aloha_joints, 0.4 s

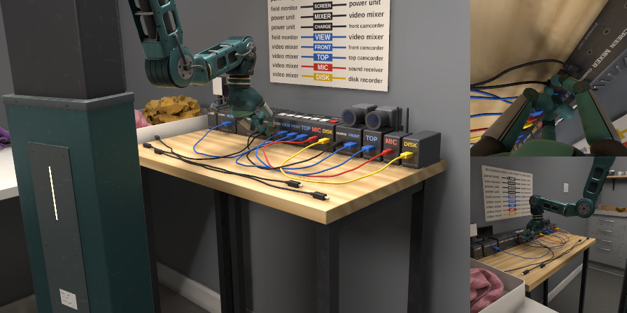R joints 2 8 94 1 -108 12, 493 -31 42, 54 -14 -83, 80 -20 56, 21, tips 0 30 106, 11 7 154, -12 7 154. Torso joints 773. Base. Camera -724 -786 355, 79 55 -26, 56 -83 -5
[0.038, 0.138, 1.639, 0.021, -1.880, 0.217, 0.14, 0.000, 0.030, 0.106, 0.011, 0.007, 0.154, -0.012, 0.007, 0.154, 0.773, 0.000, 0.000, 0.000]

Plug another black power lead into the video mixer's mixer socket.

[0.039, 0.135, 1.638, 0.016, -1.859, 0.206, 0.04, 0.000, 0.029, 0.107, -0.003, -0.002, 0.146, 0.003, -0.002, 0.146, 0.773, 0.000, 0.000, 0.000]
